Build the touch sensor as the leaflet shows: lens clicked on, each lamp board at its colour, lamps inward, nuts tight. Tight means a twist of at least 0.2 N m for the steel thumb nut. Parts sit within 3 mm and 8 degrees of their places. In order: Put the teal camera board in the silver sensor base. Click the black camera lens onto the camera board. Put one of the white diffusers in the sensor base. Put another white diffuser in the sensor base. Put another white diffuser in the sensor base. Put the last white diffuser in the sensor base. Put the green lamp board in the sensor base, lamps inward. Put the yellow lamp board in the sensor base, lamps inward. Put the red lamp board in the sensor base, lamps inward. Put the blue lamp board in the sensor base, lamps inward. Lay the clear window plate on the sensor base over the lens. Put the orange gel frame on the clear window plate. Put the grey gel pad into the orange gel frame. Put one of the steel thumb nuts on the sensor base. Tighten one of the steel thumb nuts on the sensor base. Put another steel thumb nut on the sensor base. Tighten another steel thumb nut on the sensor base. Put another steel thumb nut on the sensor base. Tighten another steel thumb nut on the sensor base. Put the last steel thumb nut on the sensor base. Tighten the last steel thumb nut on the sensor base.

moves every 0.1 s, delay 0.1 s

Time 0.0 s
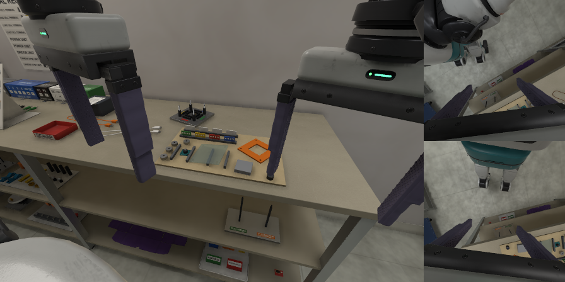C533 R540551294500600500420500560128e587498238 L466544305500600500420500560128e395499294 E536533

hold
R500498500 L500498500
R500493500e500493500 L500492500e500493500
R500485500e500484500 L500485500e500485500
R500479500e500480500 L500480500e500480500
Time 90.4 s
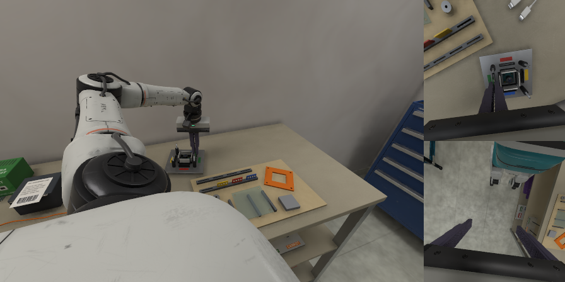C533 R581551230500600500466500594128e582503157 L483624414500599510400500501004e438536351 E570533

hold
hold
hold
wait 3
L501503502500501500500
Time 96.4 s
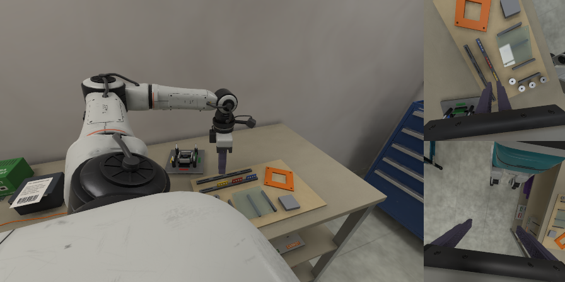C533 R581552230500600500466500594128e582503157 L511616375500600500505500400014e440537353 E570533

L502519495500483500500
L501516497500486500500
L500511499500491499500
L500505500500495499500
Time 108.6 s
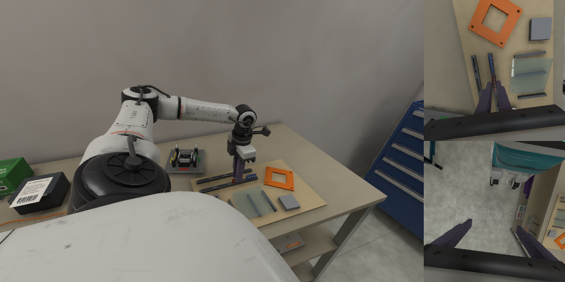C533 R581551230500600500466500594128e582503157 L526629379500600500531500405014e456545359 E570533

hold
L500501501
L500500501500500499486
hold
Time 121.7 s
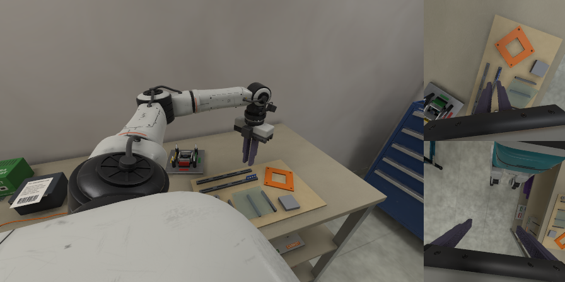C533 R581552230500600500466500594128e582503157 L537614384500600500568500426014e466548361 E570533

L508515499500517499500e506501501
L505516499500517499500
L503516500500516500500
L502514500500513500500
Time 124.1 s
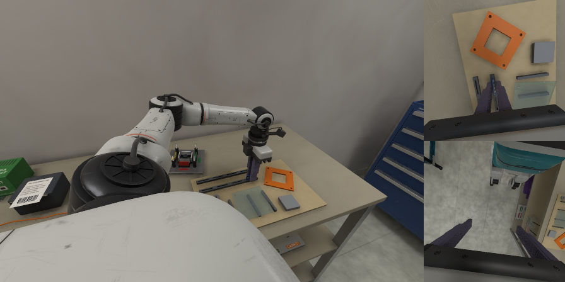C533 R581551230500600500466500594128e582503157 L541632383500600500531499405014e471551361 E570533

L500501501
L500501500
hold
hold
L500494500
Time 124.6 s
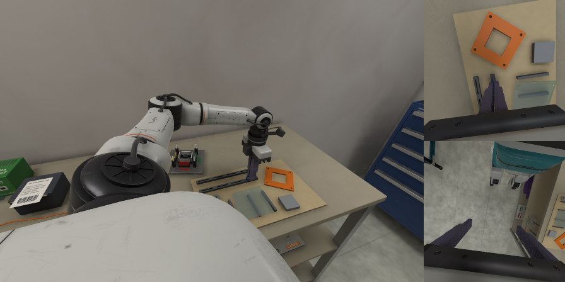C533 R581551230500600500466500594128e582503157 L541632383500600500531499405004e471551361 E570533

L500485500
L499471500
L498461501500501500500
L490458505501503500500
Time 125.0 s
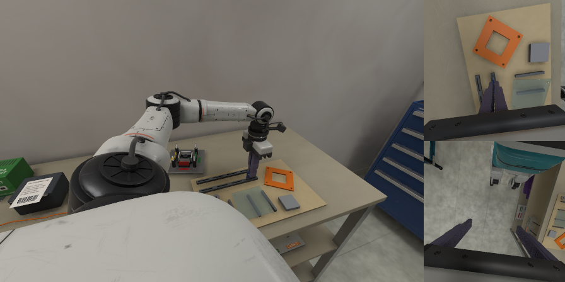C533 R581551230500600500466500594128e582503157 L541625383501600500531500405004e469550361 E570533

L481460511501505499500
L470469519500505499500
L461480525499505499500
L457491527500505499500
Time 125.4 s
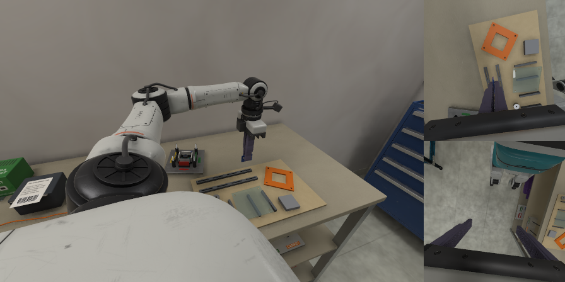C533 R581551230500600500466500594128e582503157 L533608388502600501525500403004e462545360 E570533

L457498526500505499500
L457500526500505499500
L458499527501505498500
L458500526501505498500
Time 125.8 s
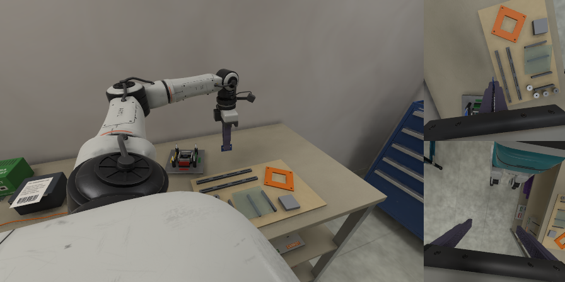C533 R581551230500600500466500594128e582503157 L514606400505600500517499402004e449541357 E570533

L457500526501505499500e483498493
L457501527501505499500
L457501527500505499500
L457501526500505499500
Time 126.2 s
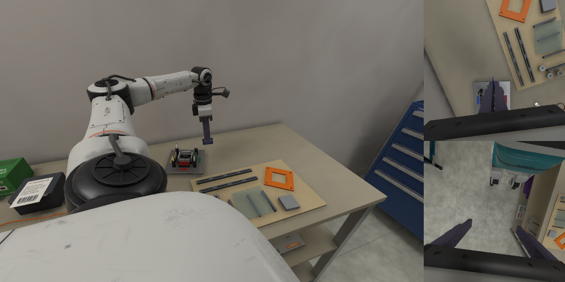C533 R581551230500600500466500594128e582503157 L495606412508600501510500400004e442539354 E570533

L459503525501505499500
L464515524501505499500
L470528521501505499500
L481537513
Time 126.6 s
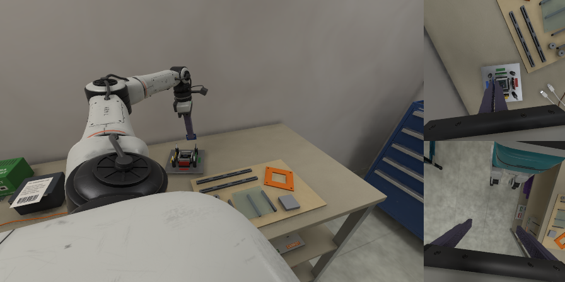C533 R581551230500600500466500594128e582503157 L477609423510599500502499400004e442539354 E570533

L491538505
L497530500
L500518499
L501508499
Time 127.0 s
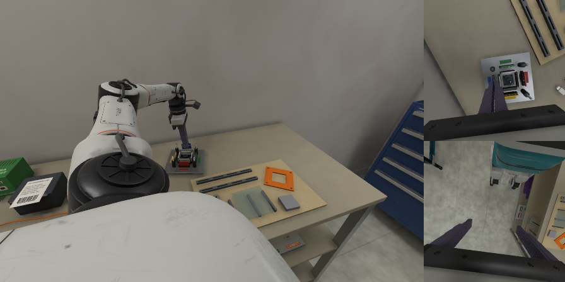C533 R581551230500600500466500594128e582503157 L471624427510599500499500400004e445541355 E570533

L500502500
hold
hold
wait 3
L500503499
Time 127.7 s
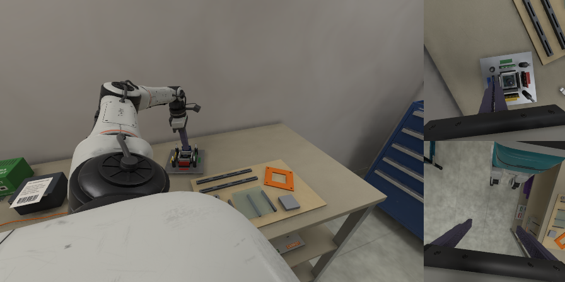C533 R581551230500600500466500594128e582503157 L471626426510599500499500400004e446541356 E570533

L500506499499501500500
L499505501
L498502502500500500500
L497502501
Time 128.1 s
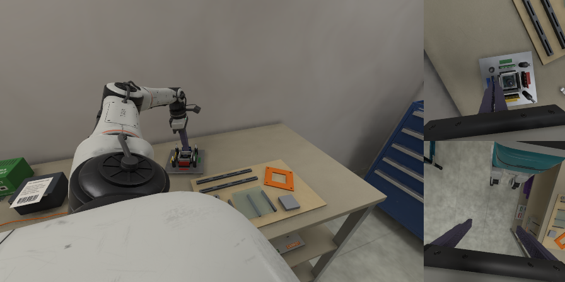C533 R581551230500600500466500594128e582503157 L472628426510599499499499400004e447542356 E570533

L497501499
L498501499500500501500
L498502500500500503500
L499503500500500506500
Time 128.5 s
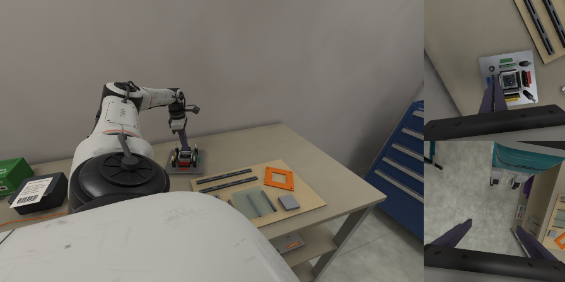C533 R581551230500600500466500594128e582503157 L471628427510599500499500400004e447542356 E570533

L499505500500500507500
L500507500500500506500
L501507501500500504500
L501505501
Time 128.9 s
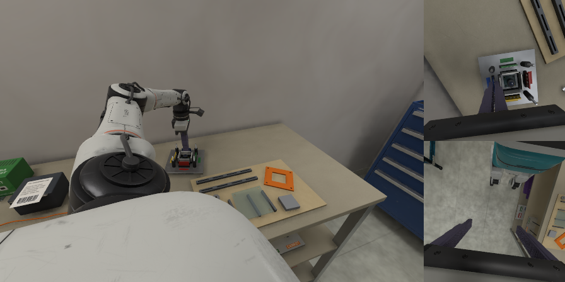C533 R581551230500600500466500594128e582503157 L471630427502600500499500400004e449543357 E570533

hold
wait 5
L500503500500500500515
L500503500500500500506
hold
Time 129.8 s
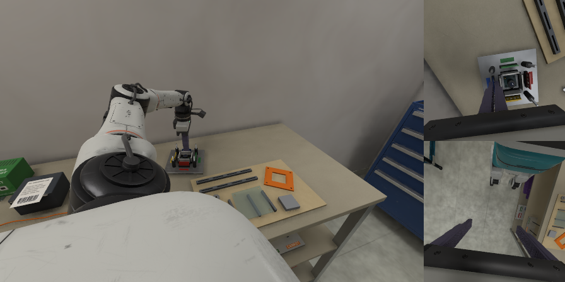C533 R581551230500600500466500594128e582503158 L471631427500600500499500400004e450543357 E570533

hold
hold
hold
L501497501
